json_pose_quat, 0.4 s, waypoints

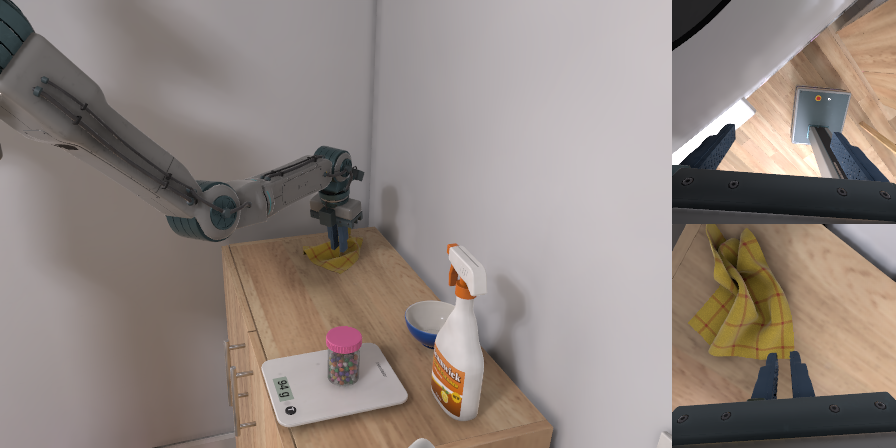R 736 -385 67, 17 -1 -99, -9 -100 0, 13. L 342 339 438, 0 0 -100, 0 -100 0, 110. Camera -370 -948 678, 81 42 -41, 46 -89 1
{"right": {"position": [0.736, -0.385, 0.067], "rotation": [0.003, 0.995, -0.044, 0.084], "gripper": 0.013}, "left": {"position": [0.342, 0.339, 0.438], "rotation": [0.000, 1.000, 0.000, -0.001], "gripper": 0.110}}

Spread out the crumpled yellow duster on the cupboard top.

{"right": {"position": [0.746, -0.383, 0.016]}, "left": {"position": [0.343, 0.339, 0.438]}}
